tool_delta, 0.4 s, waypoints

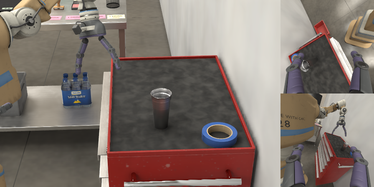R -390 597 957, 28 16 95, 91 -35 -21, 126, tips 0 -74 146, 0 74 147. L -141 652 1302, 14 91 -39, -88 29 37, 126, tips 0 75 146, 0 -74 147. Camera 880, -1 50 87, 100 1 0

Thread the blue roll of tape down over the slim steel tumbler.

L502491497503503498500
